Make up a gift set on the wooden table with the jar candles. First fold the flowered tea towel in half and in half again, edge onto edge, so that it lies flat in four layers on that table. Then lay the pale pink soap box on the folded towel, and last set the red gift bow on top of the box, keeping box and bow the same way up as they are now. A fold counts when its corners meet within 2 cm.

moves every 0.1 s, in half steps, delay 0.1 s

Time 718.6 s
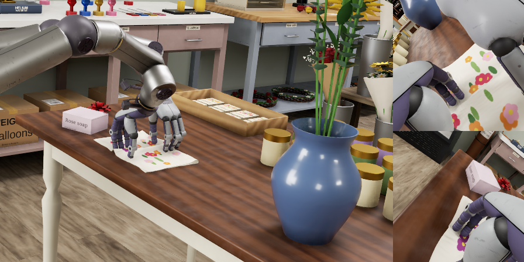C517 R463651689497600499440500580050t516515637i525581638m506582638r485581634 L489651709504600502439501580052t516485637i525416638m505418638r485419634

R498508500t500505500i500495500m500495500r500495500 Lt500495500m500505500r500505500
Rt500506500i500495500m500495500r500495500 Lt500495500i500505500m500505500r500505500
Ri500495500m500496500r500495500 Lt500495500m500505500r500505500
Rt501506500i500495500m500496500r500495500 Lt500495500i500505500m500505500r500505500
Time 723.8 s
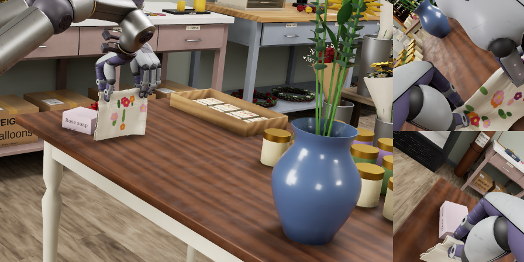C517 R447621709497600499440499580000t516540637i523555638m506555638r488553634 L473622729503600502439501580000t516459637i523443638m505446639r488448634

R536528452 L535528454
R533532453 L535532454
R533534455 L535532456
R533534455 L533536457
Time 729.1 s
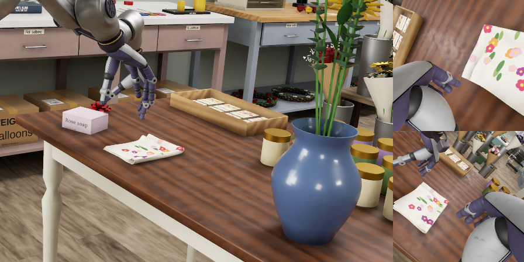C517 R464600643499600500574501567106t516487635i528615637m506616638r482616634 L457628720456589506420463453106t516513636i528385637m506385638r482384634

R496470467500540498500 L433492530521456477500
R498480477500526500500 L429492529517458473500
R500492492500512500500 L427492531512460468500
L424494534509462465500
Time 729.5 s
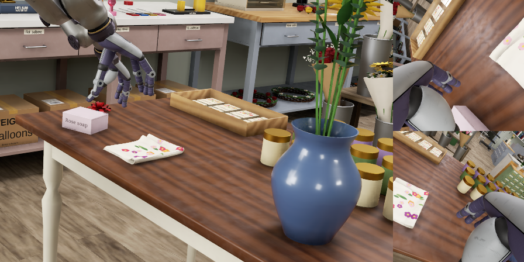C517 R463596638500600501586500550106t516487635i528615637m505616638r482616634 L442626727472596506434486426106t516512636i528385637m506385638r482384634

R500500500 L420492534503464462500
L427494531499470465500
L438494527495476471500
L462496515494484480500
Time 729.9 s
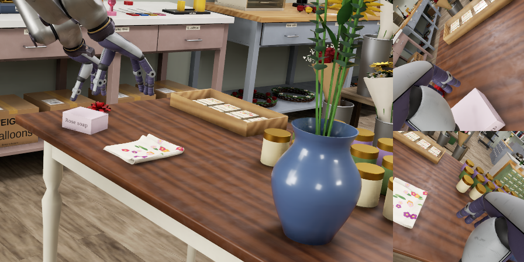C517 R463596638500600501586500550106t516487635i528615637m506616638r482616634 L428625733497600503451501413106t516513636i528385637m506385638r482384634

L482498507
hold
L500502500500500500500
L500500500
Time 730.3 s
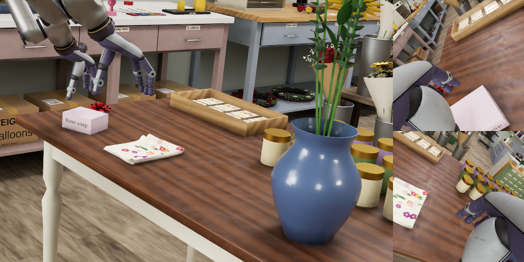C517 R463596638500600500586500550106t516487635i528615637m506616638r482616634 L426625734501600501454502411106t516513636i528385637m506385638r482384634

hold
L504500489502504502500
L515504466503512507500
L523508443504520511500
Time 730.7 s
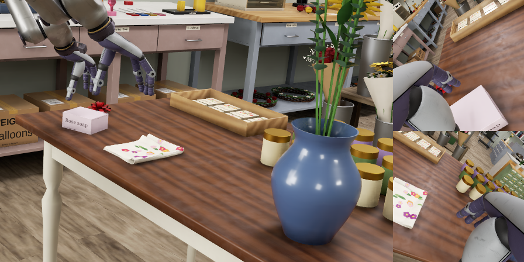C517 R463596638500600500586500550106t516487635i528615637m505616638r482616634 L427625730499600502450502413106t516513636i528385637m505385638r482384634

L530510426506526513500
L534510419508530514500
L534510417508530514500
L532518419506528513500
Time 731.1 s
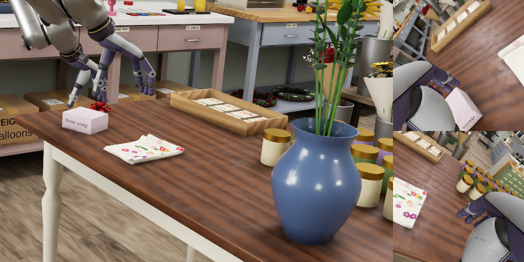C517 R463596638500600500586500550106t516487635i528615637m505616638r482616634 L433627714490599509433500425106t516513636i528385637m506385638r482384634

L532530421504524513500
L529544432504518509500
L522558447503512505500
L515558464500506502500
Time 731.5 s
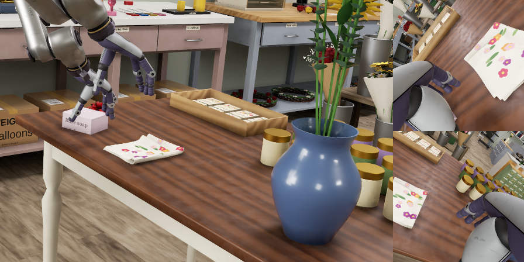C517 R463596638500600500586500550106t516487635i528615637m505616638r482616634 L439634701484598514424497435106t516513636i528385637m506385638r482384634

L511552476
L507534487
L503516494
hold
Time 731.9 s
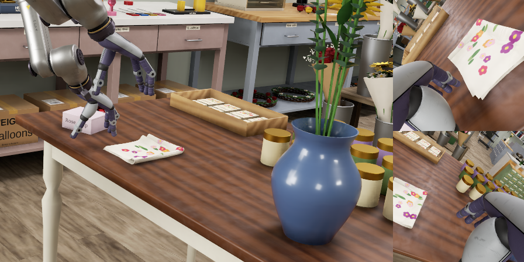C517 R463596638500600500586500550106t516487635i528615637m505616638r482616634 L441644696484598514423496436106t516513636i528385637m505385638r482384634

hold
hold
L497506495
L490518486
L489526482
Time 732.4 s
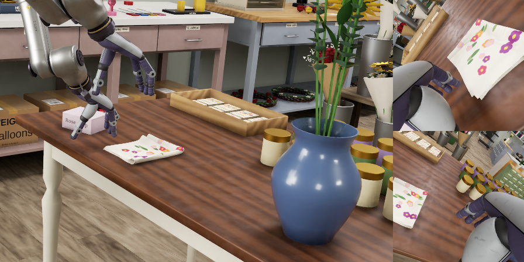C517 R463596638500600500586500550106t516487635i528615637m506616638r482616634 L441645696484598514423496436106t516513636i528385637m505385638r482384634

L492526486
L495518493
L498510500
L500506502
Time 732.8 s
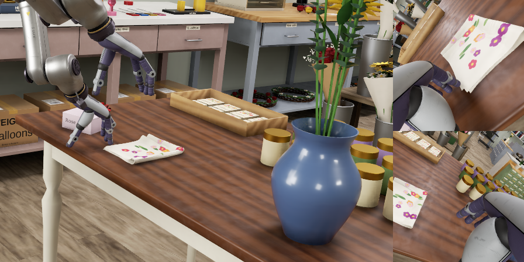C517 R463596638500600500586500550106t516487635i528615637m506616638r482616634 L439650693484598514423496436106t516513636i528385637m506385638r482384634

hold
L498502500
L498504500
hold
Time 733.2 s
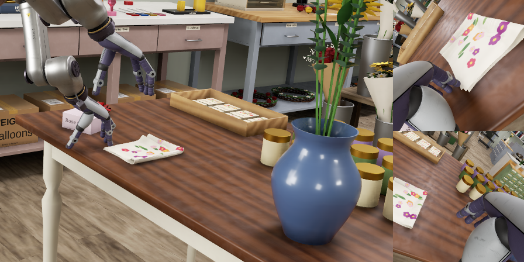C517 R463596638500600500586500550106t516487635i528615637m506616638r482616634 L439651693484598514423496436106t516513636i528385637m505385638r482384634

L496504497
L495504493
L496504491
L493502493
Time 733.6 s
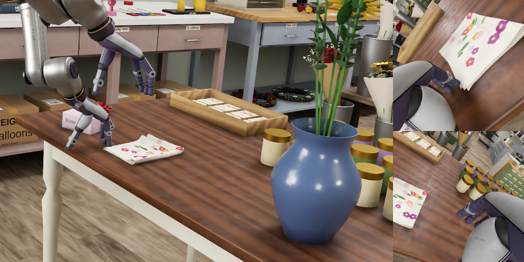C517 R463596638500600500586500550106t516487635i528615637m506616638r482616634 L438651692485598514423497436106t516513636i529384637m506385638r482384634

L493502493i500502501
hold
L498504498
Li500503501
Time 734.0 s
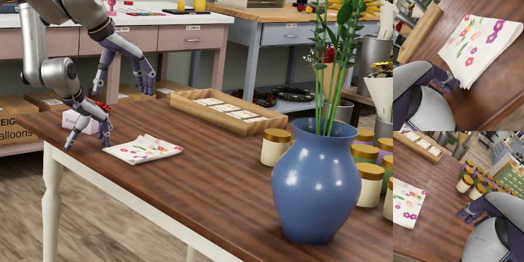C517 R463596638500600500586500550106t516487635i528615637m505616638r482616634 L437651691485598514423497436106t516512636i529384637m505385638r482384634

L498502498
hold
R502508511502496500500
R506524532507488503500 Li500503501
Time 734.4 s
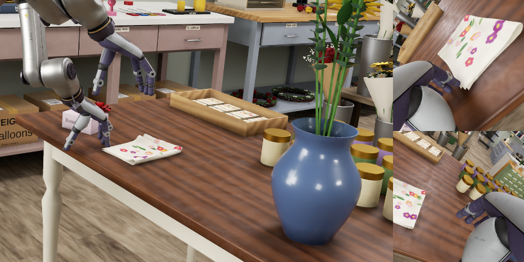C517 R463596638500600501586500551106t516487635i528615637m505616638r482616634 L437651691485598514423497436106t516512636i528384637m506385638r482384634

R513538551511482508500
R518548567510476514500
R518548567511474516500
R512538553514476513500 Li500504501
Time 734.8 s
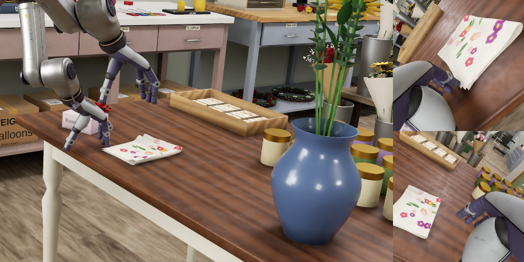C517 R466606652489599508576503565106t516487635i528615637m506616638r482616634 L437651691485598514423497436106t516512636i528385637m506385638r482384634

R509528538515480507500
R510526534513480505500
R510532543515480505500
R513546561522478502500
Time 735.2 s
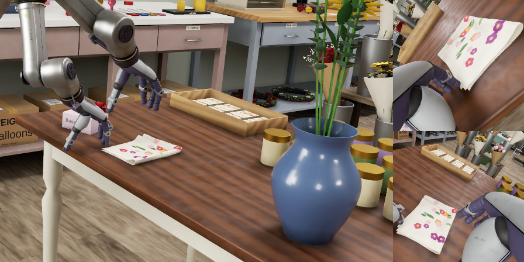C517 R468612661483597516565499576106t516487635i528615637m506616638r482616634 L437651690485598514423497436106t516512636i528386637m505385638r482384634

R514558576524478501500
R517560583524480501500
R515558580522480504500
R515564578519478506500
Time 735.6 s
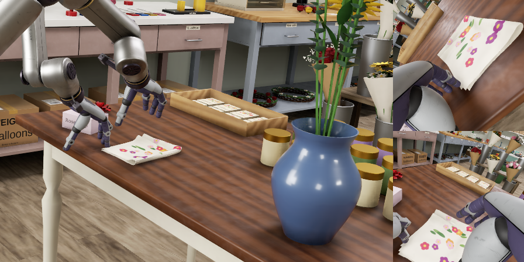C517 R470623677479594528555487583106t516487635i528615637m505616638r482616634 L437651690485598514423497436106t516512636i528386637m505385638r482384634

R508568573517478505500 Li500502500
R498574563513482505500
R487570546509490504500 Li500504501
R484562530 Li499506502
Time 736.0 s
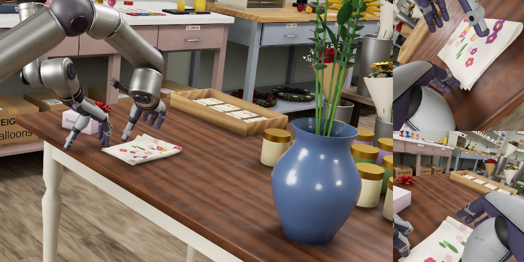C517 R471638692471589534543480588106t516487635i528615637m505616638r482616634 L437651690485598514423497436106t516512636i528386637m505385638r482384634

R487540516 Li499508503
Li499508502
R498504502 Li499509502
hold
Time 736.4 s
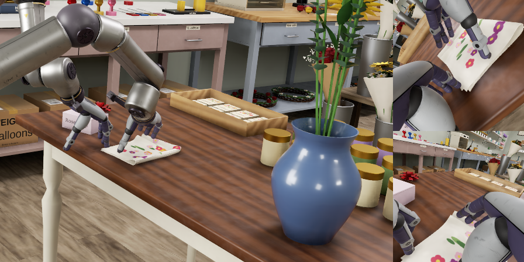C517 R469645695470589535542479588106t516487635i528615637m505616638r482616634 L437651691485598514423498436106t516513636i528390638m506385638r482384634

Li499507501
hold
R498504498 Li499506501
R497514495 Li499508502
R496516497 Li499509502
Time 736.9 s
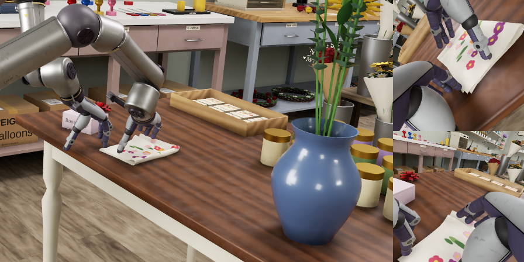C517 R468646694470589535543479588106t516487635i528615637m505616638r482616634 L437651691485598514423498436106t516513636i528393639m506385638r482384634

R498510500 Li499508502
R500506500 Li499506501
R500504498 L498504502
R500504500 Li500504501
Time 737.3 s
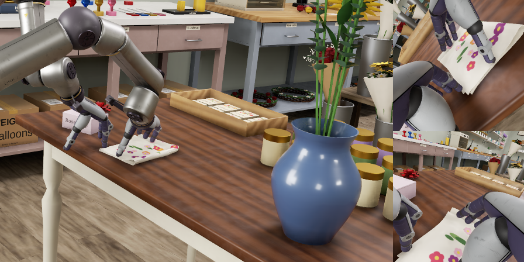C517 R468648694470589535543479588106t516487635i528615637m505616638r482616634 L437651691485598514423498436106t516513636i527397640m506385638r482384634

R500504500 Li500502500
R500506500
Li500501500
R500504500 L496504497i500501500
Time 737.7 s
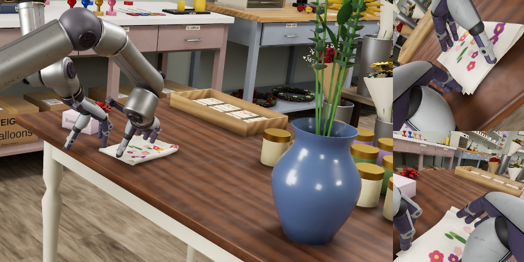C517 R468648694470589535543479588106t517487635i528615637m506616638r482616634 L437651691485598514423498436106t516512636i527397640m505385638r482384634

L497504495
L497504493i500501500
Rt499500500 L497504493i500502501
L495504493i500503501
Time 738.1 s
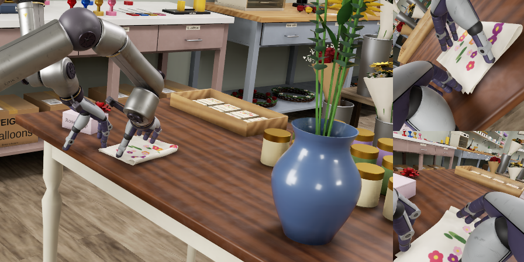C517 R468649694470589535543480588106t517487635i528615637m506616638r482616634 L437651690485598514423497436106t516512636i527395639m506385638r482384634

Rt499501500 L495504493i500502501
R500504500 L497504493500502502500i500503500
Li500502500
Li500501500
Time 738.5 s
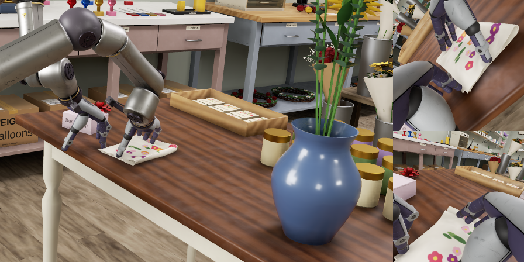C517 R468649694470589535543480588106t517488635i528615637m505616638r482616634 L436651688485598515423498437106t516512636i527394640m505385638r482384634

hold
Rt499501500
Rt499502500
Rt499504500 Li500501500
Rt499505501
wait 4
Rt498502500
Rt498502500 Li500502500
hold
hold
